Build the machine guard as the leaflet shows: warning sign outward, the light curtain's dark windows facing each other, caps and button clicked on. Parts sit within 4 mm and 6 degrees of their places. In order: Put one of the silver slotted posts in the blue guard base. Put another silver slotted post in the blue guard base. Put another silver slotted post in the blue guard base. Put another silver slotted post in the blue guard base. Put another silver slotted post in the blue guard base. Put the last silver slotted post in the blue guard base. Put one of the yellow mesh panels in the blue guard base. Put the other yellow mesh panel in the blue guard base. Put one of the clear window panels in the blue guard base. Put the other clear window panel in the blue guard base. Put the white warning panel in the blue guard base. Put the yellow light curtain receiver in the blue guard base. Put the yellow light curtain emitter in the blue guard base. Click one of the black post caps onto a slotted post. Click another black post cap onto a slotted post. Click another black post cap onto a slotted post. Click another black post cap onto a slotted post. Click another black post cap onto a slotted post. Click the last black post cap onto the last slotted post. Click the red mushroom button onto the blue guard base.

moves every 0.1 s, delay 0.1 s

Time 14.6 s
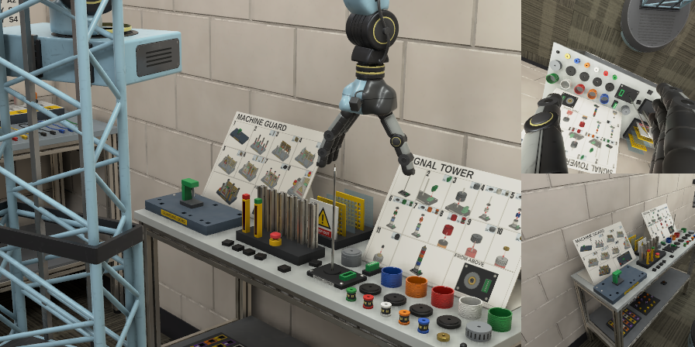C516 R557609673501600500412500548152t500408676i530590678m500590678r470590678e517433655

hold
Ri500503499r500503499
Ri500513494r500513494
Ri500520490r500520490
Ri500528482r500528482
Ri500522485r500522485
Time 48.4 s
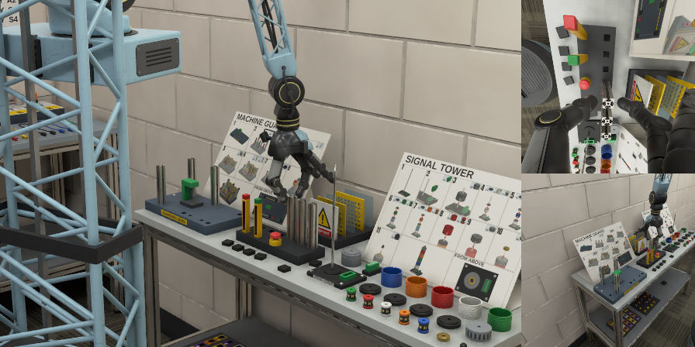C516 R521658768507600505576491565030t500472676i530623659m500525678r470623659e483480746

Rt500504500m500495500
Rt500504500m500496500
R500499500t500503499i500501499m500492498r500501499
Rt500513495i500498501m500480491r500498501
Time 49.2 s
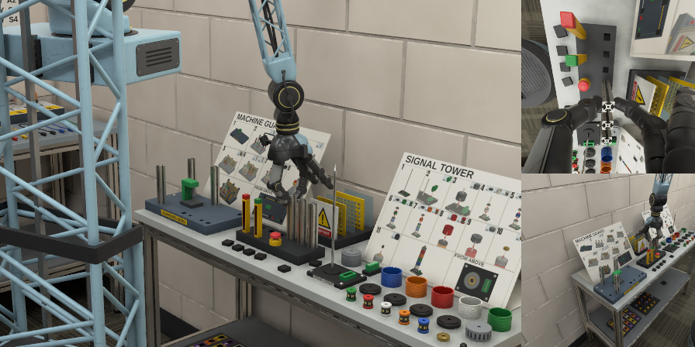C516 R521659768507600506576491564013t500480675i530614666m500517677r470614666e484481746

R500477500i500499501r500499501
R499468500
R496460504
R489456508
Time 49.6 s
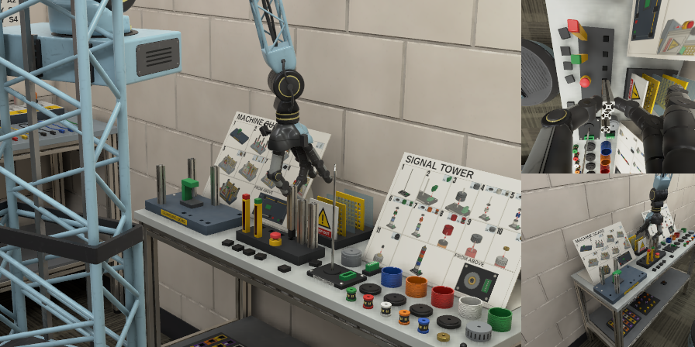C516 R521650768507600506576490565013t500481675i530607671m500517677r470607671e481473744

R479455516i500500499r500500499
R469456523
R459461530e436476513
R452467536
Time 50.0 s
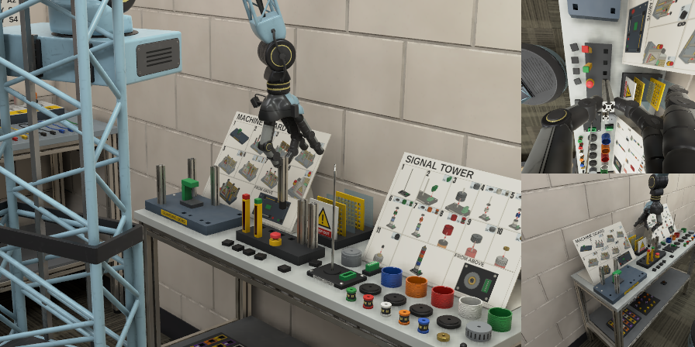C516 R511630776507600507576490564013t500481675i530604673m500517677r470604673e460456746

R447479538
R448489539
R449501538499500500500
R448508539e448518515
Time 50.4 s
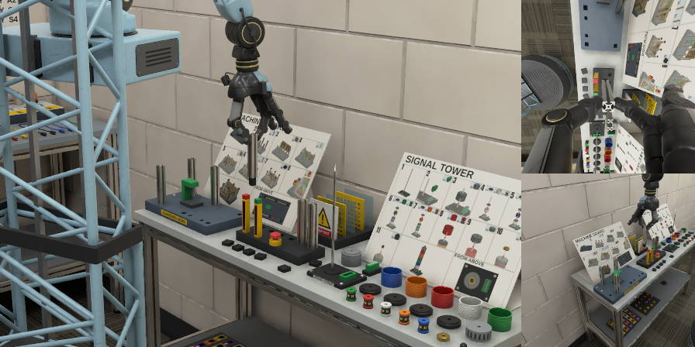C516 R492622789507600506576491564013t500481675i530602674m500517677r470602674e441454750

R448514538e451524515
R448518538e454526513
R449522537e458530512
R449525537e460533511
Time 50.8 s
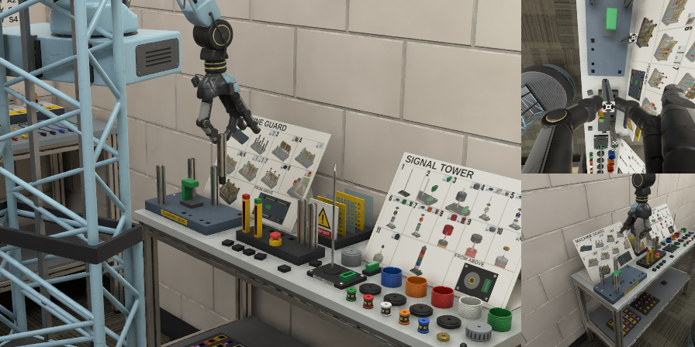C516 R471627806507600505576492564013t500481675i530602674m500517677r470602674e420463756

R455525533e467532509
R463524527e474530507
R476523518e485526506
R486520510e493521505
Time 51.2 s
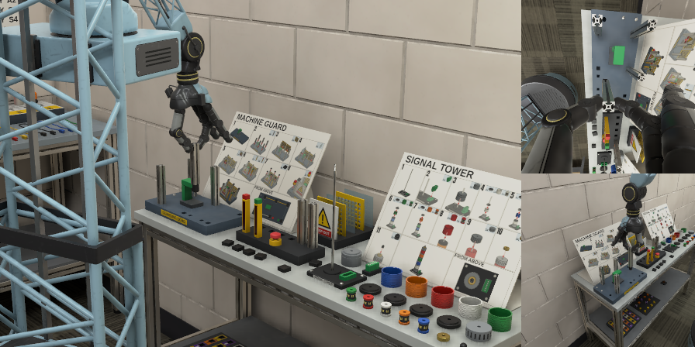C516 R451638820507600505576492564013t500481675i530602674m500517677r470602674e405477760

R494515505
R498511501
R500505500
hold
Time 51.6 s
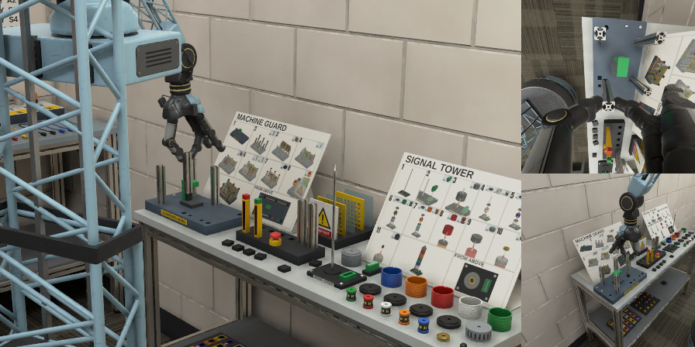C516 R447645823507600505576491564013t500481675i530602674m500517677r470602674e402484762

hold
hold
R498505497
R495510494
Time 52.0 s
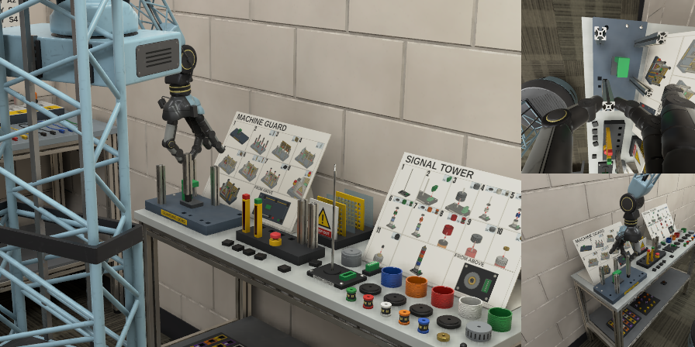C516 R447645823507600506576491564013t500481675i530602674m500517677r470602674e403484762

R493514492
R493514494
R495514496
R498512498
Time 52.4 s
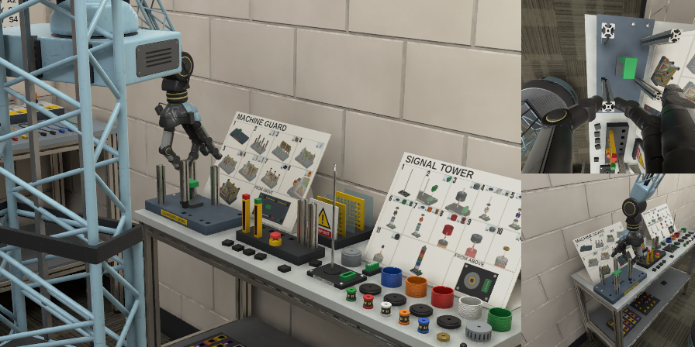C516 R445650820507600506576491564013t500481675i530602674m500517677r470602674e402486763

R500512500
R501513500
R501513499
R500511499
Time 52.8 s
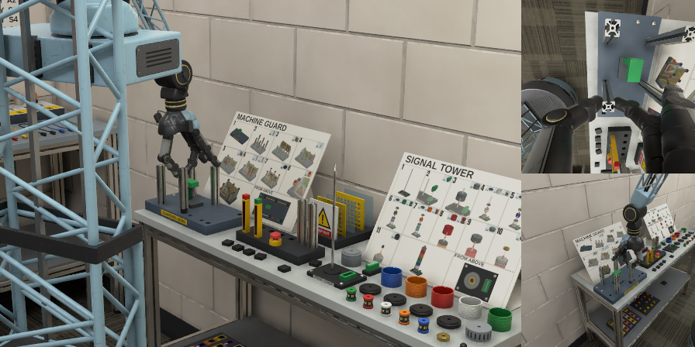C516 R444656820507600505576491564013t500481675i530602674m500517677r470602674e403491764

R500506500
R500502500
hold
hold
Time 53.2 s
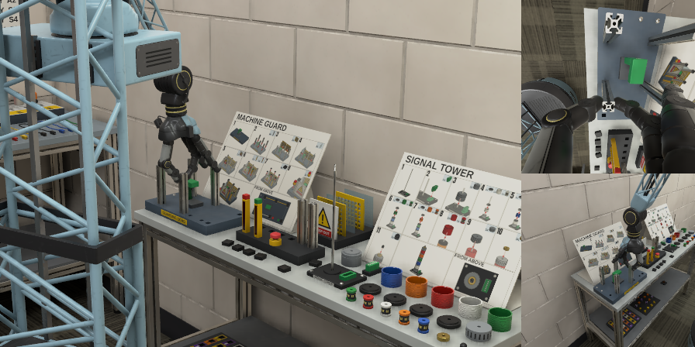C516 R444659820507600506576491564013t500481675i530602674m500517677r470602674e404493764

Rt500510497i500503498m500485495r500503498
R500499500t500499500i500501500m500499500r500501500
Rm500501500
hold
R500499500t500500499m500500499
R500498500t500499500m500501500
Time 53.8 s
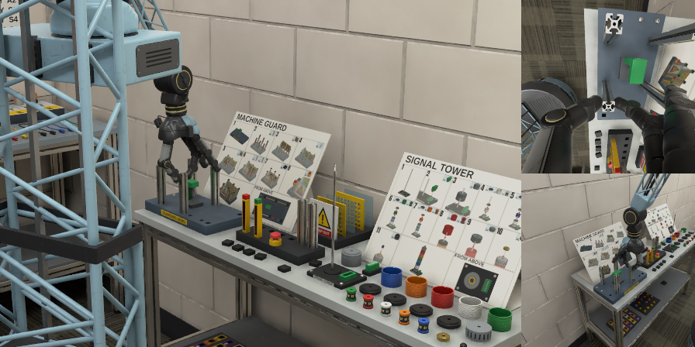C516 R444659820507600506576491564018t500479675i530602674m500519678r470602674e404493764

R500495500t500495500i500504498m500504500r500504498
R500490500m500504500
R500485500t500497500i500505497r500505497
R501481499i500508494r500508494
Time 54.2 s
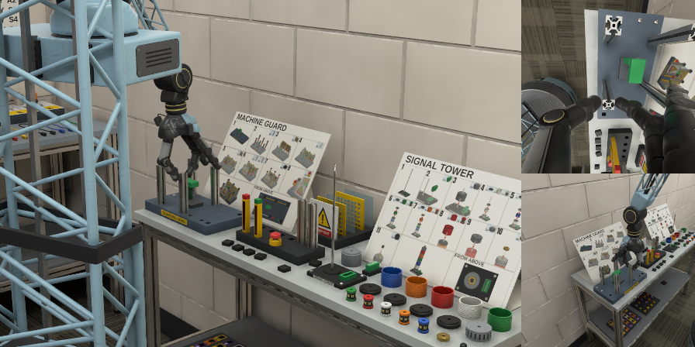C516 R444657820507600506576491564024t500475675i530605672m500522678r470605672e404491764

R505483496t500497500i500514489m500503500r500514489
R510485493i500511492r500511492e503487498
R519489486i500510493r500510493
R528491480t500498501i500513489m500502501r500513489
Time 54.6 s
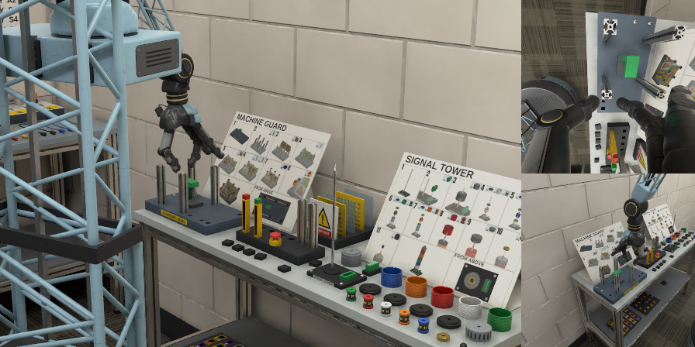C516 R446650818507600506576491564029t500473675i530612668m500525678r470612668e404485762

R541494472i500509492r500509492
R549496466i500508493r500508493
R552497463i500505496r500505496
R552499463i500505496r500505496
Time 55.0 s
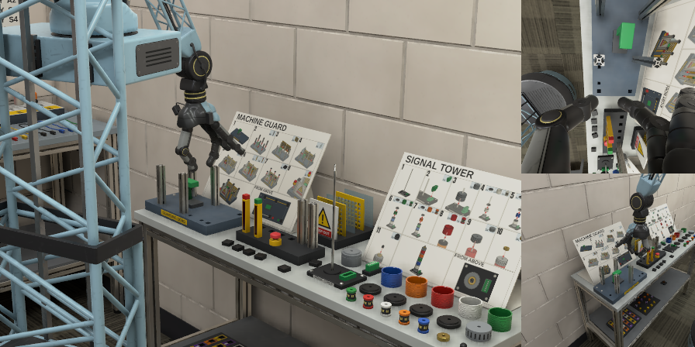C516 R462647808507600506576491564033t500471676i530620661m500527678r470620661e419477762

R552500463e556490492
R552501463e556492489
R552501463e558493486
R552502463i500502498r500502498e559494483
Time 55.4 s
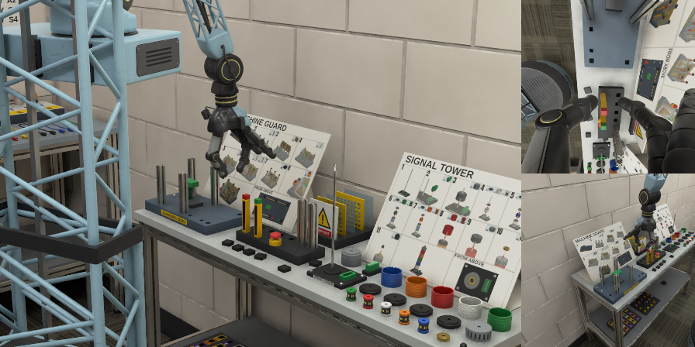C516 R483647792507600506576491565033t500471676i530623658m500527678r470623658e443472758

R552502462e560496480
R552503463e557498478
R552503463e555499476
R551503464e551501475
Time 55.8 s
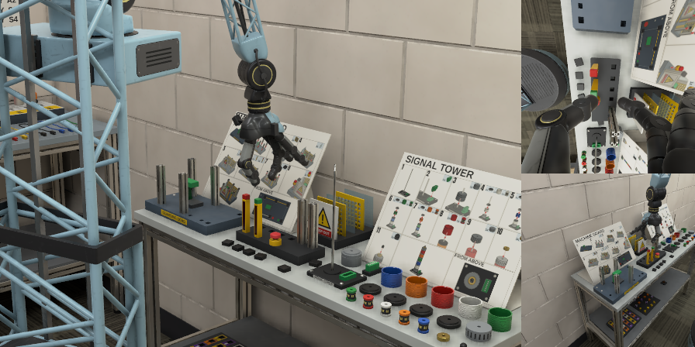C516 R505648777507600506576491565033t500471676i530623659m500527678r470623659e468471750

R543502469e543501477
R534502475e532501481
R523501483e521501487
R514501490e512501492
